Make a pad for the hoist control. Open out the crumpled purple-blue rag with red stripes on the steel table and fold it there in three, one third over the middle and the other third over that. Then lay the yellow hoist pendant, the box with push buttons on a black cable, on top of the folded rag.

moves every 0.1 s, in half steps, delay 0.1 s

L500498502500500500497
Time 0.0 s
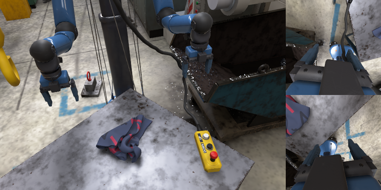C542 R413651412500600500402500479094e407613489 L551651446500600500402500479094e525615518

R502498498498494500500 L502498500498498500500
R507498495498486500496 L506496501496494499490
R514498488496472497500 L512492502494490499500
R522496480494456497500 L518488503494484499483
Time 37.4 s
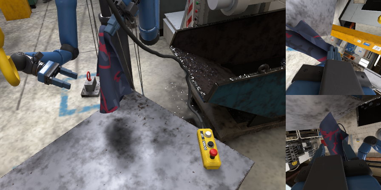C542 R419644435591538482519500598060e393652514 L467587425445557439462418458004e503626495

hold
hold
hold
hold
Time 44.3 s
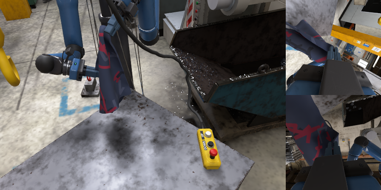C542 R449640441593537504492508599007e400652511 L467589427446557439465418454004e502628497

R442464463458510529500 L500522531512476510500
R440462462455508532500 L500524531512474512500
R440462462455508534500 L500526531512474512500
R442464463455506534500 L500530533514472515500
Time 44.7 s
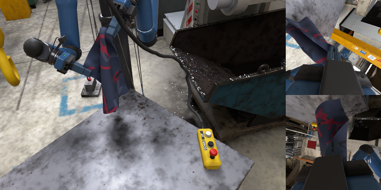C542 R436632433582555483493538592007e397649504 L467594433453559435482421441004e499633503

R445470466457504537500 L495538538515472517500
R449478470458504539500 L490548541517472517500
R451484477458504543500 L488554543521472518500
R453488479459502545500 L485560546523472518500
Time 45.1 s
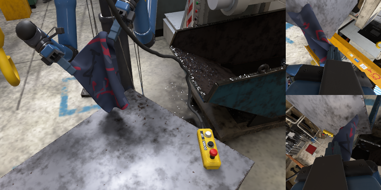C542 R424626426563567461481562576007e396647501 L466603441460562433505428431004e496641513

R457490482465500546500 L485562548523474518500
R460496485471500546500 L485564548525474517500
R469512492483498539500 L485568548526474513500
R479532502492496533500 L485572548523478508500
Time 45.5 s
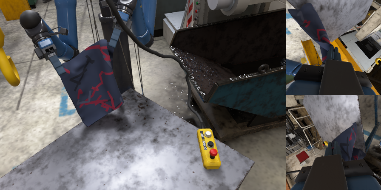C542 R415625422539573443458569560007e398648501 L463617452465569437529444422004e495648526

R489548514501496529500 L485574550524482504500
R498558522508496524500 L487576550524482502500
R502564523512494521500 L487578550524482500500
R502566523514494521500 L486578552522484500500
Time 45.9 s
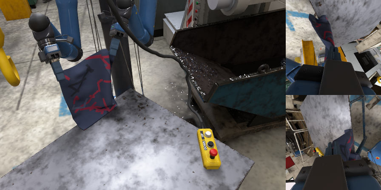C542 R413637425525580446443557559007e401651509 L460634463471579445542459419004e497653539

R500562522512494521500 L487574550520484500500
R500556522511494518500 L488570545518484499500
R499542516510496514500 L490552533512488500500
R500526510506498509500 L494532523508492501500
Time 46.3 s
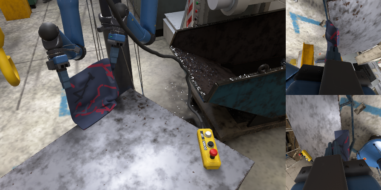C542 R413650430515588455433543561007e403653515 L457650473478586454552470420004e500655550

R501512504 L496514511
R500504502502500500500
R500500500502500500500
hold
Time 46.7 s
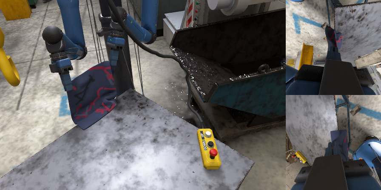C542 R413652431513589457432540562007e404653515 L456653475479587456554473420004e501655551

hold
hold
hold
L500500500
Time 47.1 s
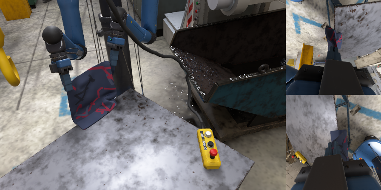C542 R413652431513589457432539562007e404653515 L456653475479587456554473420004e501655551

hold
hold
hold
R495488503497498495500 L498496502
R490476508494498491500 L496494501500498502500
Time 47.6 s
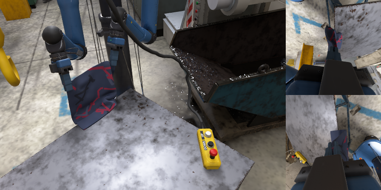C542 R413652431514589457432540562007e403653515 L456653475479587456554473420004e501655551

R481458513489498482500 L493490503497498504500
R475444516484496475500 L491486504497500506500
R472434519481496470500 L489484506497498508500
R472430519479496470500 L487484504497498508500
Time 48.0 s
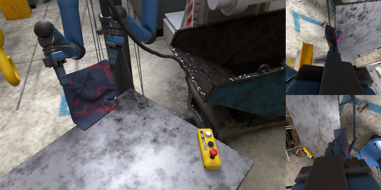C542 R408642434528581449438556555007e399653517 L454651476476585454555473421004e501655551

R472430519481496470500 L489484504497498506500
R472436517483496472500 L489486504497498506500
R479452512486496479500 L493490503497500506500
R488470508490498486500 L496492501497500504500
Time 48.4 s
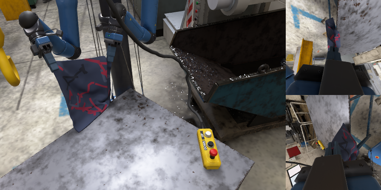C542 R402627438545566440451575544007e393653517 L452648477473583451557473423004e500655551

R495484505
hold
hold
hold
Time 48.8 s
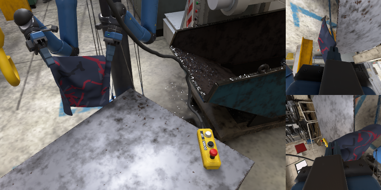C542 R401624439548562438454578542007e393653517 L452647477472582451558473423004e500655551

hold
R500500500498500498500
hold
R500500500
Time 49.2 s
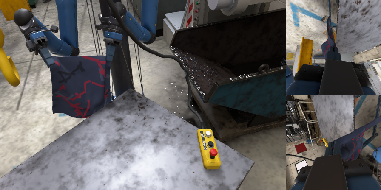C542 R401625439549561438454579542007e393653518 L451647477472582451558473423004e500655551

hold
hold
R500500500
hold
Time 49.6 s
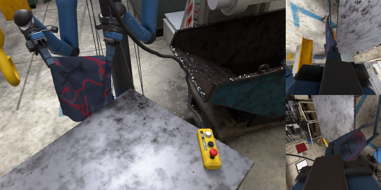C542 R401625439549561438454579542007e393653518 L452647477472582451558473423004e500655551

hold
hold
hold
hold
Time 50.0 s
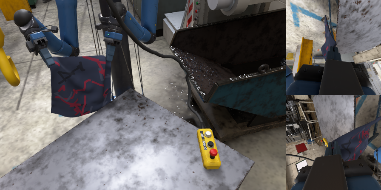C542 R401625439549561438454579542007e393653518 L452647477472582451558473423004e500655551

hold
hold
hold
hold
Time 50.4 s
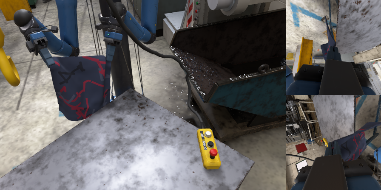C542 R401625439549561438454579542007e393653518 L452647477472582451558473423004e500655551

R503512496503500505500 L500504502
R505530493508500512500 L501508504502500500500
R508554489515502519500 L501514506504500499500
R511574486520504526500 L502520509505500497500
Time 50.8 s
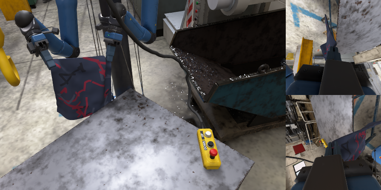C542 R402630437545567440450574545007e395653518 L452648477472583451558474423004e501656552

R513584482523504531500 L502524509505500497500
R513586482522504533500 L502526509507500497500
R518582481523504531500 L508530503507498497500
R523576476522502526500 L515534497509498496500
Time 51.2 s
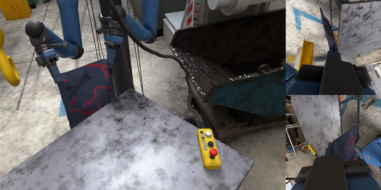C542 R405648433526584452437552557007e400654518 L452654479475586455557476421004e503656554

R532566469517500517500 L528540483512498492500
R539558464514500511500 L540546471512498488500
R543552463515502509500 L547550466513496486500
R546548462515500507500 L549548464515496486500
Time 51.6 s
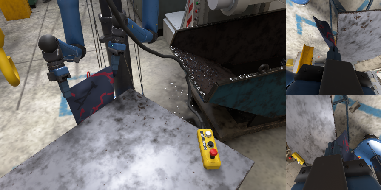C542 R412663426515592464432535564007e404652513 L459663474482591462556478420004e503656553

R548544458513500505500 L552544459515496486500
R551540453513500505500 L553542455513496486500
R556538449515500505500 L554538451511496486500
R556536447515500505500 L556536447510496488500
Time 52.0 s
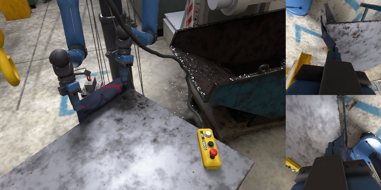C542 R423673416510596475430525567007e409648501 L470674465492596472557481420004e502655546

R557532445513500505500 L559534446510494488500
R559530444509500504500 L559532444508494487500
R560526442 L561528444506494487500
R562522440496500499500 L563522443503494486500
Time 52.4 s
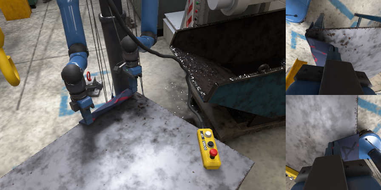C542 R436681404507599485430516569007e416639487 L483681452502598479558482421004e501652535

R564518439491500496500 L564518441499494486500
R564516439487500494500 L564516439497494485500
R564514439483500491500 L564516439496494487500
R562512438481500490500 L562514440494494487500
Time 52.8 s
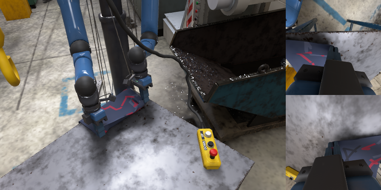C542 R450685390509597478430522568007e422630479 L497686439513597479559476423004e503649526

R560510440479500490500 L560510442492496486500
R557508443477500490500 L559508446492498486500
R555506447476500489500 L554506449492500486500
R552504449478500488500 L549506452492500486500
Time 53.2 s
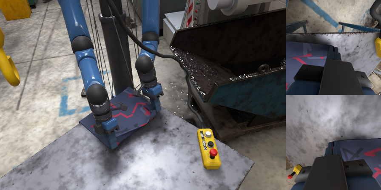C542 R463688378516592464432536564007e428621472 L511689426523594476558467426004e505645518

R538502460479500490500 L537504464494498491500
R523500474483500493500 L525502476495500495500
R510500488491500494500 L510500490
R503496496 L502498498498500498500
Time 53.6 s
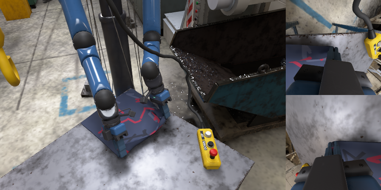C542 R471689370521586453434548558007e430617470 L518690419529592473556461427004e506643515

hold
hold
hold
R498490502 L498492502496500497500
